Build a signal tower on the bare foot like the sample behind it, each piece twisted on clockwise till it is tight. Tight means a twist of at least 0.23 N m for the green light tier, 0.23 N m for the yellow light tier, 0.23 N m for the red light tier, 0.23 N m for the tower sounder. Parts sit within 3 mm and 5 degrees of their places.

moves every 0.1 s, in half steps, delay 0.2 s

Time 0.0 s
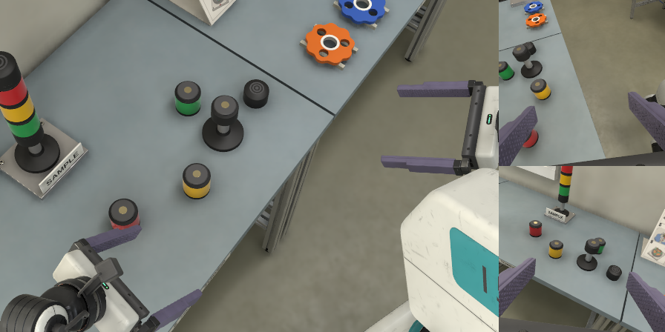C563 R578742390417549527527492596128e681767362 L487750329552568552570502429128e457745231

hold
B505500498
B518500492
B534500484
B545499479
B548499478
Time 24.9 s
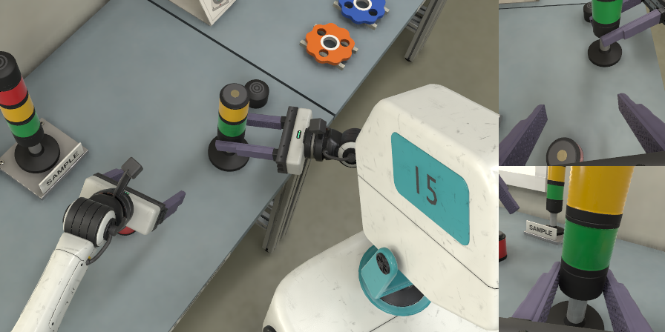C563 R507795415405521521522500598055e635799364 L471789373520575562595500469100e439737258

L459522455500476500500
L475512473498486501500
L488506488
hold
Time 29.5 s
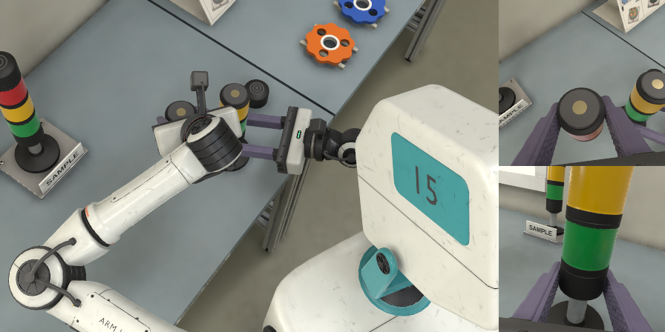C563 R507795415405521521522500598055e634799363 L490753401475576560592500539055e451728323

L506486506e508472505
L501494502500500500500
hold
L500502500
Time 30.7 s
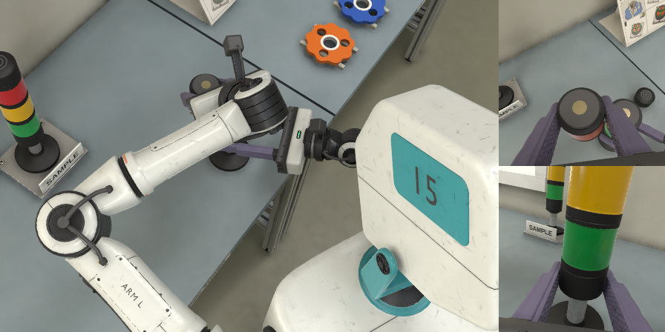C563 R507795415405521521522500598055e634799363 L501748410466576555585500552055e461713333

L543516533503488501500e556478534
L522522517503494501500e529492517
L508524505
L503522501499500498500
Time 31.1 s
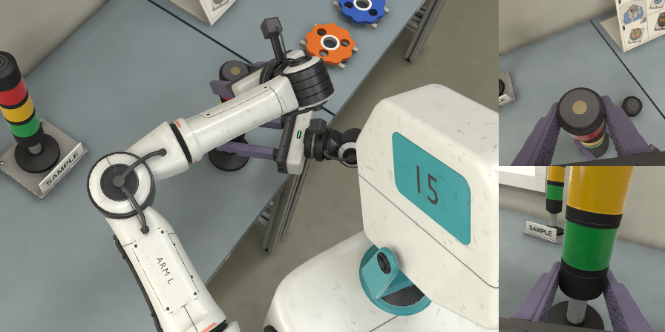C563 R507795415405521521522500598055e634799363 L510752417460575552580500560055e474708342

L500514500
L500508500
hold
hold
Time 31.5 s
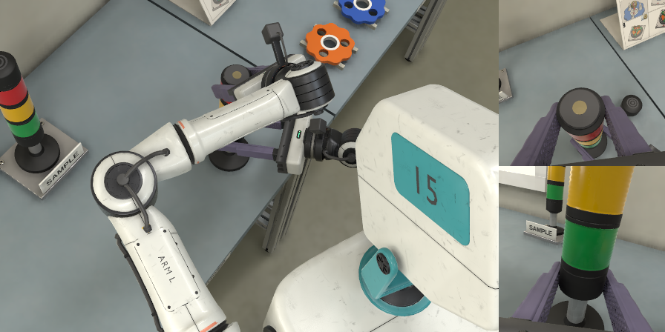C563 R507795415405521521522500598055e634799364 L511754417460576552580500561055e474710342

L501506502500510500500
L502506503500522500500
L502506503499530498500
L504506502500536500500
L504506502500538500500
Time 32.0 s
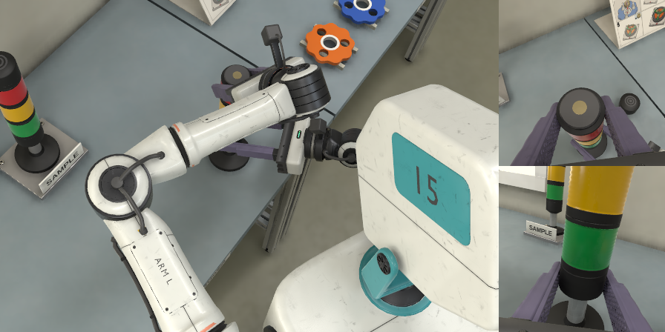C563 R507795415405521521522500598055e634799364 L511754417466576556586500552055e469711339

L504506502500538500500
L505506501500538500500
L505506501500538500500
L505506501500540500500
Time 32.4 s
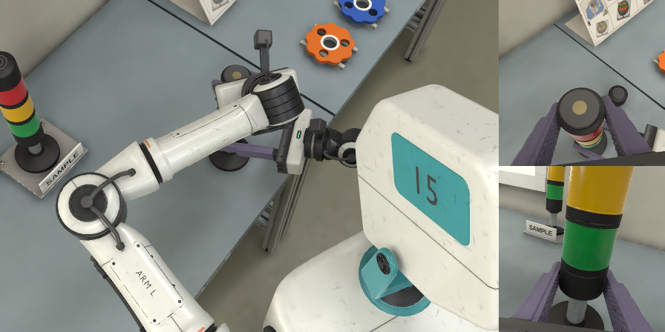C563 R507795415405521521522500598055e634799363 L512754418483576563597500526055e460713333

L505506501500540500500
L505504501500538500500
L505504501500538500500
L504504500500538500500
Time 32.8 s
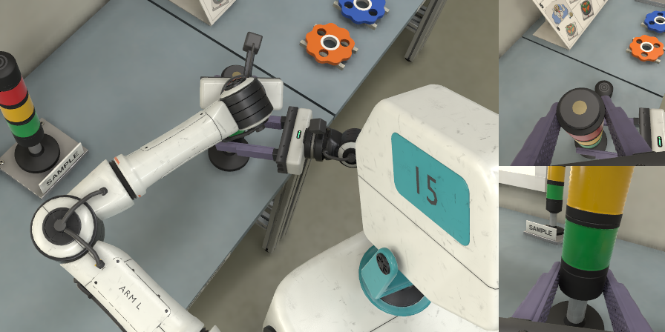C563 R507795415405521521522500598055e634799363 L513755418502576565600500497055e454717326

L504504500500538500500
L504504500500540500500
L506504499500540500500
L506504499500538500500
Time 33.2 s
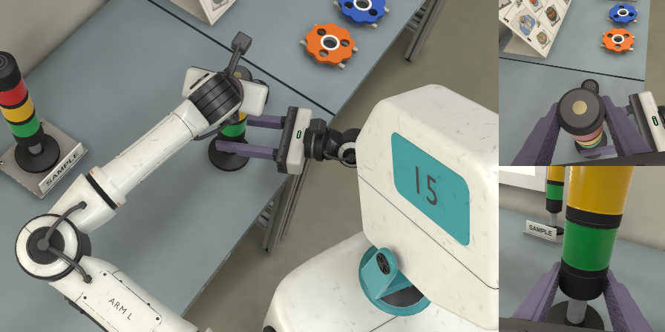C563 R507795415405521521522500598055e634799363 L514755418521576562595500468055e450721322

L503504498500538500500
L503504498500538500500
L505504497500538500500
L505504497500540500500
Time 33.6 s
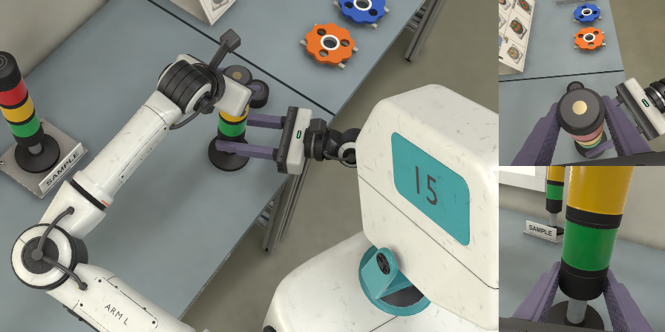C563 R507795415405521522522500598055e634799363 L515755417540576552580500440055e449725321

L505502497500538500500
L503502498500532500500
L503502498500524500500
L502502499500514500500
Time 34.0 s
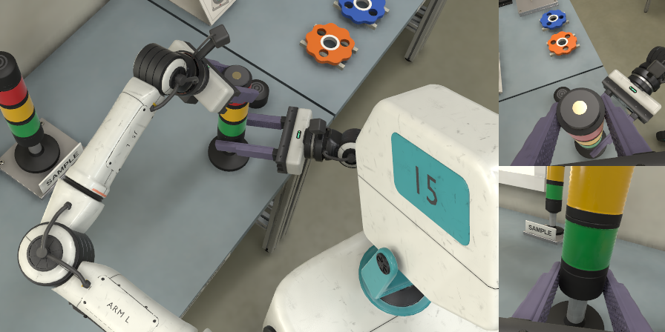C563 R507795415405521522523500597055e634799363 L516755417551576541563500423055e452727325

hold
hold
R501500497500496500535 L502502499500506500535
hold
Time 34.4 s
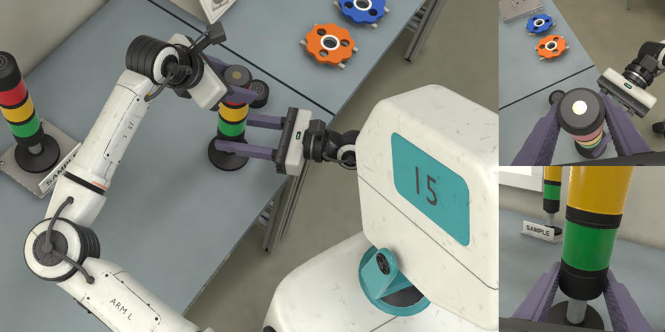C563 R507795415405521524524500597055e633800362 L516755417553576538558500419055e452728325

hold
hold
hold
L500500500
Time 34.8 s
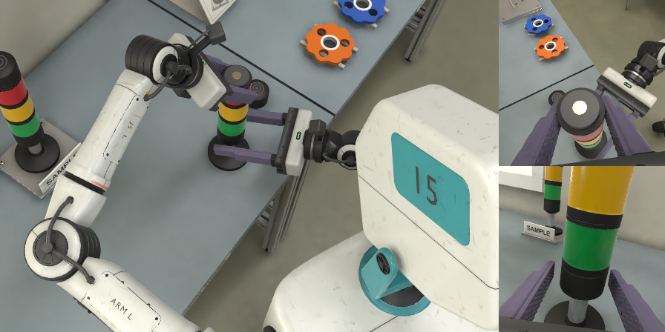C563 R507795415405521523523500597090e634799362 L516755416554576537557500418061e452728326

hold
hold
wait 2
R514496496500500500508 L491498493500500500508
R534494494501502497510 L480502486502496499510
